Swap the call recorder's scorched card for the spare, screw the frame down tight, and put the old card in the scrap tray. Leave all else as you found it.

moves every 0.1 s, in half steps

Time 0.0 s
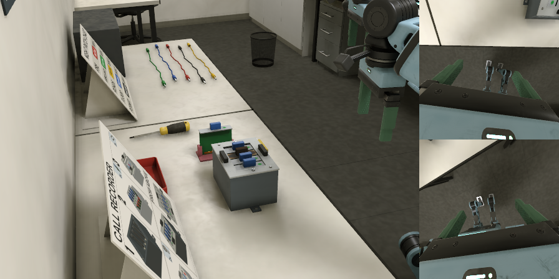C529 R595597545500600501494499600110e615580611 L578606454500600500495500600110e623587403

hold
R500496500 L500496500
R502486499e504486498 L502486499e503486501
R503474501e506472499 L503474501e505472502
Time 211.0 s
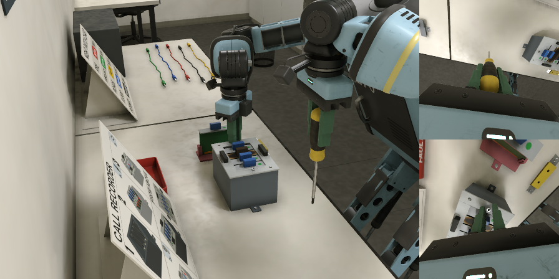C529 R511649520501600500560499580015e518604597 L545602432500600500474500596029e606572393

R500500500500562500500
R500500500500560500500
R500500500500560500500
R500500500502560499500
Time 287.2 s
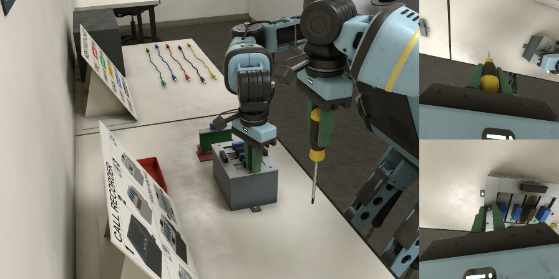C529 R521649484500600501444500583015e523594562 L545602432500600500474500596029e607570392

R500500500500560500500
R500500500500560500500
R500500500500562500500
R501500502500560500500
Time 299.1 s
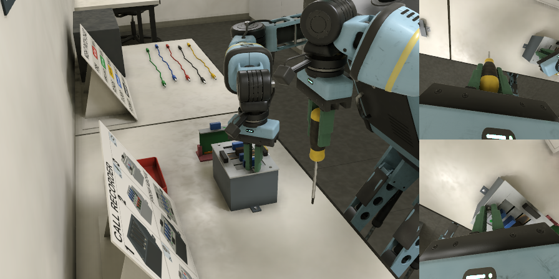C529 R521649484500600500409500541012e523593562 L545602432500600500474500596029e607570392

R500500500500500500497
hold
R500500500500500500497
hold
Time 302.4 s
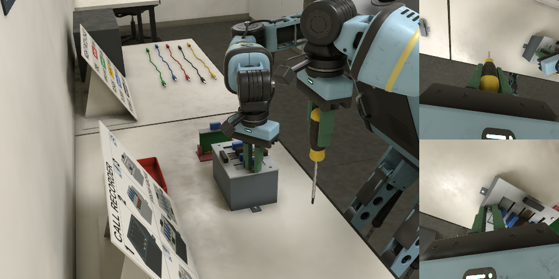C529 R521649484500600500418500557015e523593562 L545602432500600500474500596029e607570392

R500500500500560500500
R500500500500560500500
R500500500500562500500
R500500500500560500500
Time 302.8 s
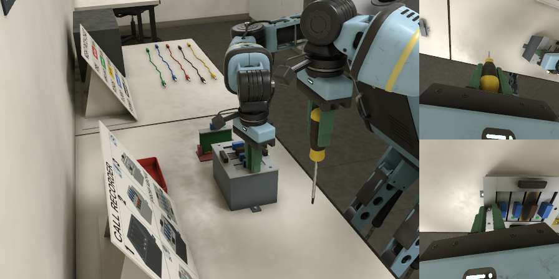C529 R520649484500600500452500588015e523593562 L545602432500600500474500596029e607570392

R501500502502560499500
R501500502502560499500
R500500500500560500500
R499500498501560502500
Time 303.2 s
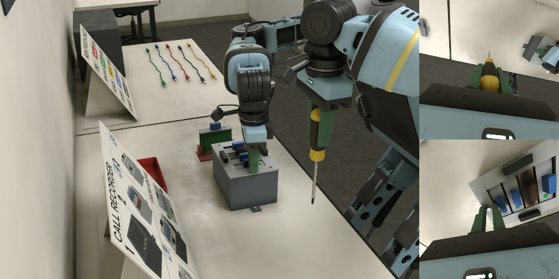C529 R520649484501600501502499600015e523594562 L545602432500600500474500596029e607570392

R500500500501560502500
R502500499500560500500
R500500500500562500500
R500500500500560500500
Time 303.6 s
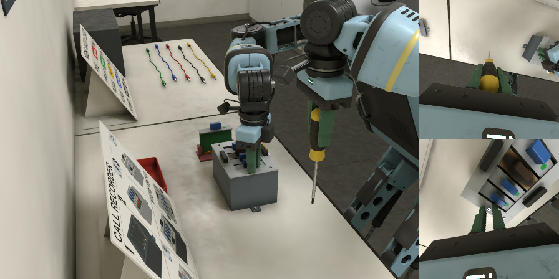C529 R520649484501600501547499588015e523594561 L545602432500600500474500596029e607570392

R500500500500560500500
R500500500500560500500
R500500500500560500500
R500500500500562500500
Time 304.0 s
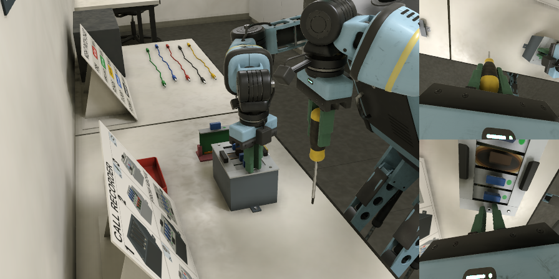C529 R520649484501600501581499558015e523595562 L545602432500600500474500596029e607570392

R500500500500560500500
R500500500500560500500
R500500500501560502500
R500500500501560502500
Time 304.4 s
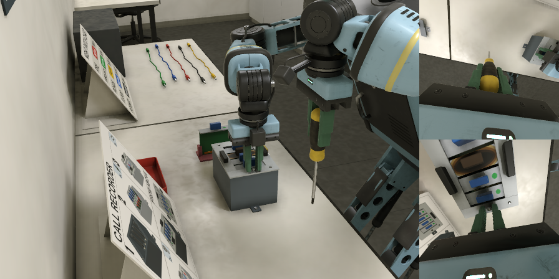C529 R520649485501600500599499515015e523596562 L545602432500600500474500596029e607570392

R500500500500560500500
R501500502502560499500
R501500502502560499500
R500500500500548500500
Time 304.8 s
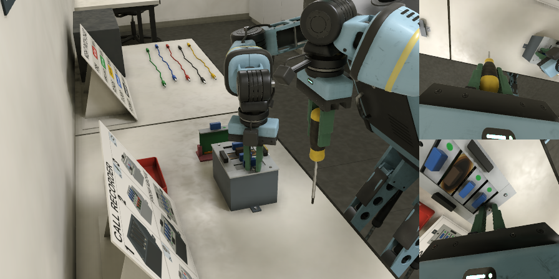C529 R520649485501600501595499469015e523596561 L545602432500600500474500596029e607570392

R499500498500524500500
R500500500500506500500
R500500500
hold
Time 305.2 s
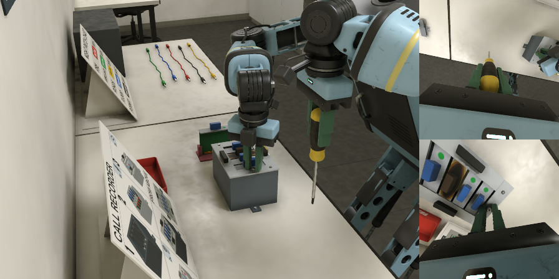C529 R520649485501600500591499459015e523597561 L545602432500600500474500596029e607570392

hold
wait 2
R500500500500500500497
hold
R500500500500500500497
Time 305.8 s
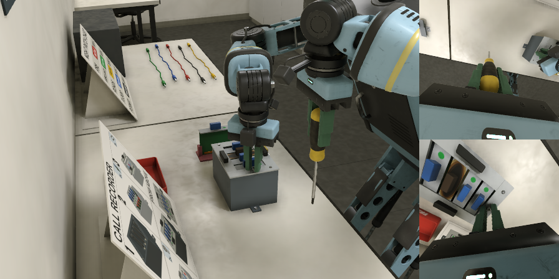C529 R520649485501600500591499459008e523597561 L545602432500600500474500596029e607570392

hold
R500500500500500500497
hold
hold
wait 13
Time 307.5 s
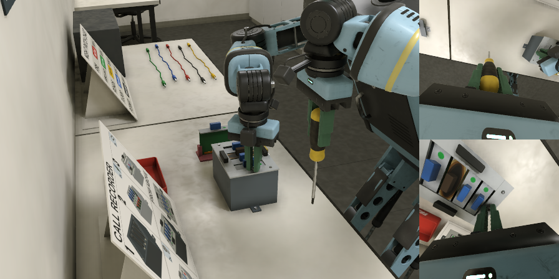C529 R520649485501600500591499459008e523597561 L545602432500600500474500596029e607570392

R500500500500494500500
R500500500500482500500
R500500500500474500500
R500500500500470500500
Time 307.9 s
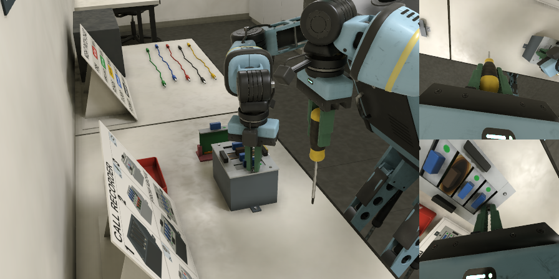C529 R520649485501600501596499473008e523596561 L545602432500600500474500596029e607570392

R500500500498470501500
R500500500498470501500
R500500500500470500500
R500500500500470500500
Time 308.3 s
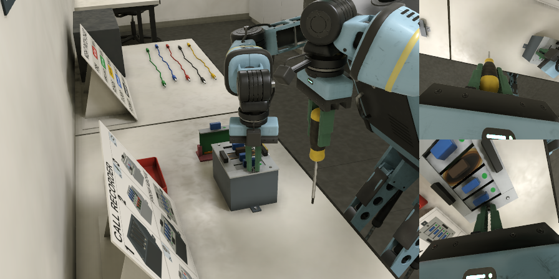C529 R520649485501600500600499493008e523596562 L545602432500600500474500596029e607570392

R500500500500470500500
R500500500500470500500
R500500500500470500500
R500500500500470500500
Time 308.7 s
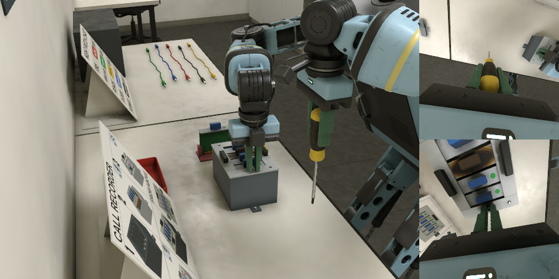C529 R520649485501600500598499519008e523596562 L545602432500600500474500596029e607570392

R500500500500470500500
R500500500500470500500
R500500500500470500500
R500500500500470500500
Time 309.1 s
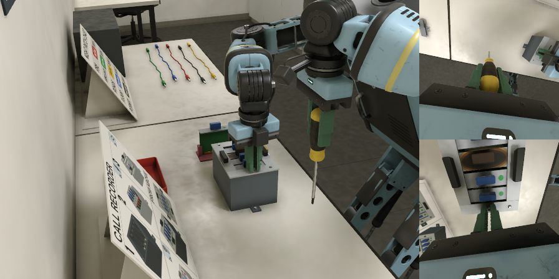C529 R520649485501600501591499541008e523595562 L545602432500600500474500596029e607570392

R500500500500470500500
R500500500500470500500
R500500500500476500500
hold
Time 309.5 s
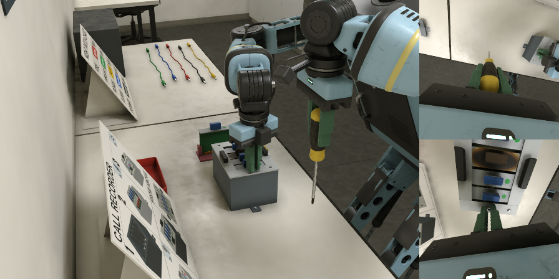C529 R520649484501600501581499558008e523595562 L545602432500600500474500596029e607570392

hold
R500500500500496500500
R500500500500472500500
R500500500499444498500
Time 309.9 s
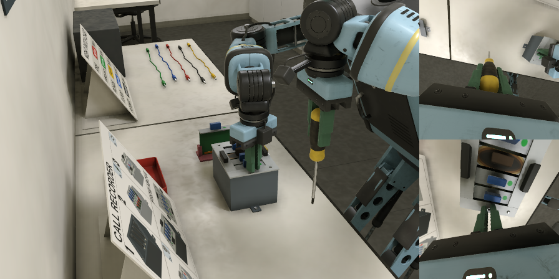C529 R520649484501600501571499570008e523595562 L545602432500600500474500596029e607570392

R500500500499430498500
R500500500500426500500
R500500500500426500500
R500500500500428500500
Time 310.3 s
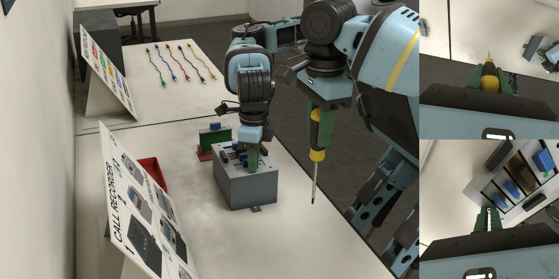C529 R520649484501600501530499595008e523594562 L545602432500600500474500596029e607570392

R500500500500428500500
R500500500500428500500
R500500500500428500500
R500500500499426498500
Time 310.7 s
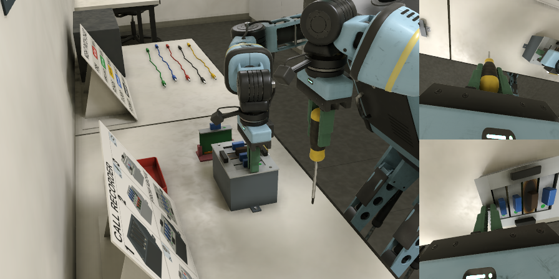C529 R520649484500600501468499595008e523593561 L545602432500600500474500596029e607570392

R500500500499426498500
R500500500498428501500
R500500500498428501500
R500500500500428500500
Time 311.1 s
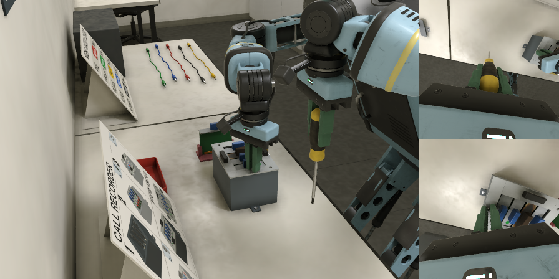C529 R521649484500600500428500569008e523593562 L545602432500600500474500596029e607570392

R500500500500430500500
R500500500500454500500
hold
hold
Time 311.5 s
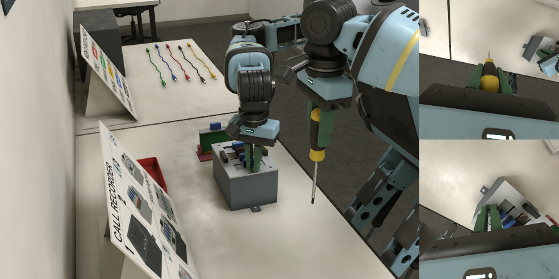C529 R521649484500600501409500541008e523592562 L545602432500600500474500596029e607570392

R500500500500500500500
hold
R500498500
hold
R500496500
R500500500
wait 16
R500500500500500500507
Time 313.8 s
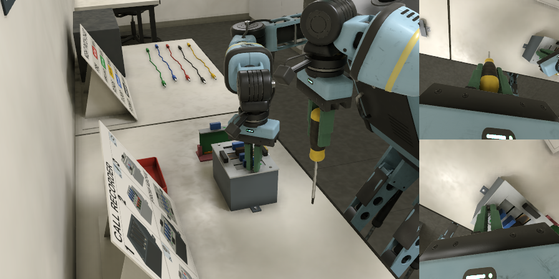C529 R521649484500600501409500541009e523592562 L545602432500600500474500596029e607570392

hold
hold
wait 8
R500500500500514500500
R500500500500538500500
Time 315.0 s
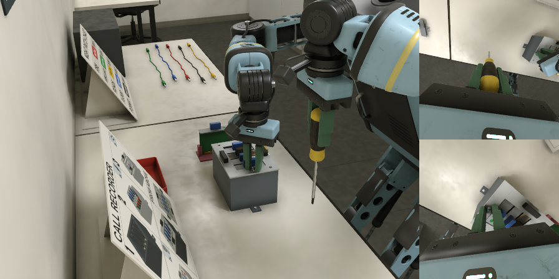C529 R521649484500600501409500542015e523592562 L545602432500600500474500596029e607570392

R500500500500556500500
R500500500500560500500
R500500500500560500500
R500500500500560500500
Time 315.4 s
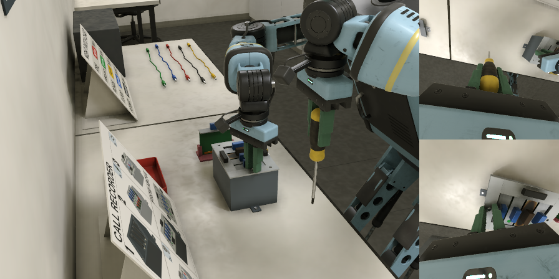C529 R521649484500600501438500578015e523593562 L545602432500600500474500596029e607570392

R500500500500562500500
R501500502502560499500
R501500502502560499500
R500500500500560500500
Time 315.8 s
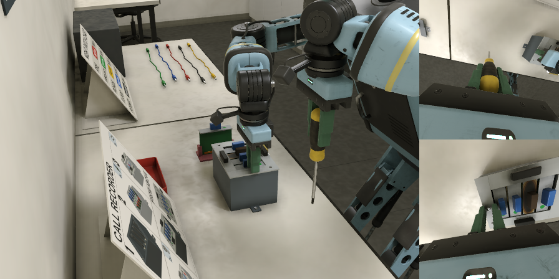C529 R520649485501600501480499598015e523593561 L545602432500600500474500596029e607570392

R500500500501560502500
R500500500501560502500
R499500498500560500500
R499500498500560500500
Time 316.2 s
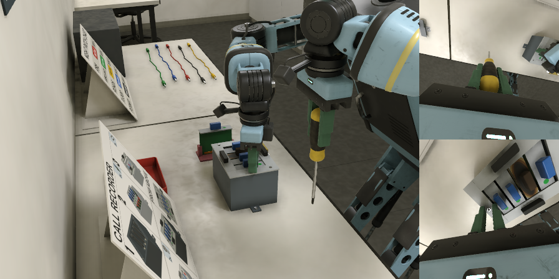C529 R520649484501600501526499597015e523594561 L545602432500600500474500596029e607570392

R500500500500562500500
R500500500500562500500
R500500500500560500500
R502500499500560500500
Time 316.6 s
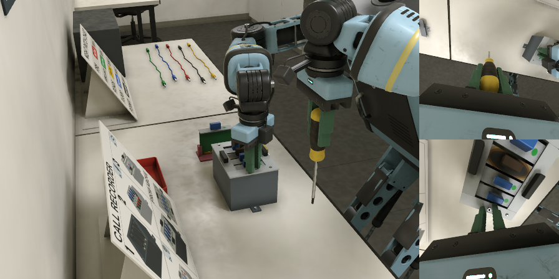C529 R520649484501600501567498574015e523594561 L545602432500600500474500596029e607570392

R502500499500560500500
R500500500500560500500
R498500501500560500500
R500500500501560502500
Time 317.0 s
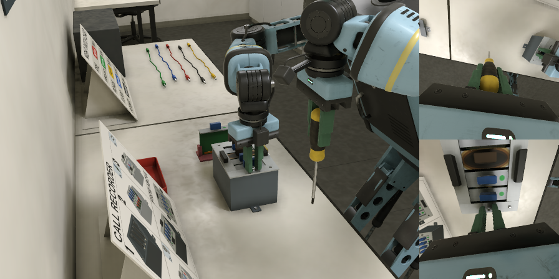C529 R520649484502600500593498537015e523595562 L545602432500600500474500596029e607570392

R501500502501560502500
R503500501500560500500
R500500500500560500500
R500500500500562500500
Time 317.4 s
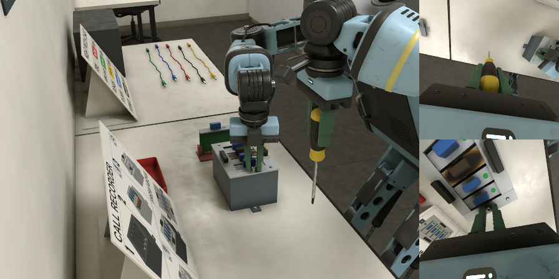C529 R520649485501600500600499491015e523596562 L545602432500600500474500596029e607570392

R500500500502560499500
R500500500502546499500
R500500500500522500500
hold
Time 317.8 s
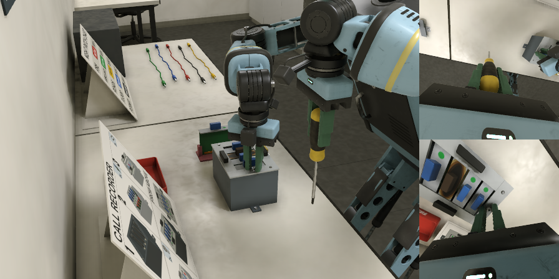C529 R520649485502600500591499459015e523596562 L545602432500600500474500596029e607570392

hold
hold
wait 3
R499500498500500500497
hold
